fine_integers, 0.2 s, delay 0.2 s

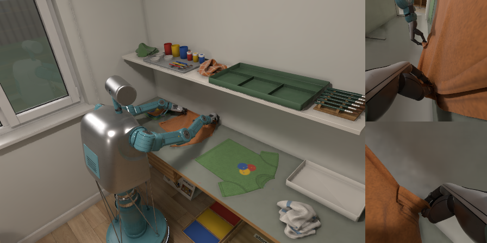R 803 -89 837, 49 4 -87, 87 7 49, 0, tips 13 46 121, 22 57 125, 3 57 124. L 763 219 831, 69 1 -72, -31 91 -28, 0, tips 16 -45 122, 22 -56 126, 2 -49 123. Base. Camera -425 -1174 1875, 54 66 -52, 73 -68 -9
80307,-8943,83716,18616,20188,5236,0,1309,4645,12061,2166,5674,12508,275,5703,12443,76258,21855,83107,-5189,23286,-1889,0,1592,-4472,12247,2194,-5624,12601,199,-4940,12266,0,0,0

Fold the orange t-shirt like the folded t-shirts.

80437,-8984,83294,18581,20154,5343,0,1909,7245,10561,1966,3274,11308,475,4603,11844,76229,21919,82863,-5271,23221,-1876,0,1992,-7472,10446,1894,-2924,11201,447,-4166,11815,-15,-4,0
